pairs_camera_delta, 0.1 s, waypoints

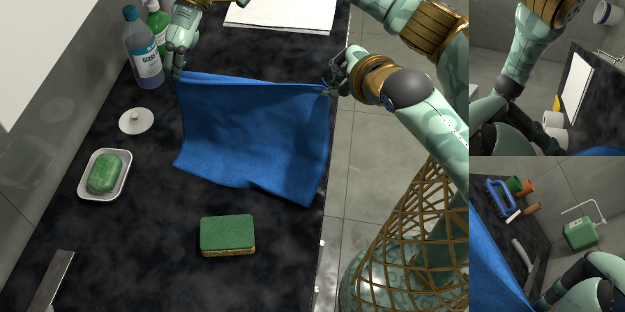R -100 -140 739, -24 67 70, -29 64 -71, 0, tips 12 27 105, 15 39 104, 5 37 53. L 152 -116 693, -42 25 87, -15 93 -34, 0, tips 10 -24 104, 18 -35 103, 6 -38 53. Camera 724, -7 -59 -81

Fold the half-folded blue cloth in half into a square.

R: position x=+4 y=-4 z=+25 rotation rx=+0.6 ry=+0.3 rz=-0.4 thumb thumb_x=+1 thumb_y=+12 thumb_z=-3 index index_x=+1 index_y=-9 index_z=-4 middle middle_x=+0 middle_y=+0 middle_z=+0 | L: position x=+7 y=-4 z=+23 rotation rx=+0.6 ry=+0.4 rz=-0.8 thumb thumb_x=+4 thumb_y=-9 thumb_z=-2 index index_x=-2 index_y=+6 index_z=-3 middle middle_x=+0 middle_y=+0 middle_z=+0
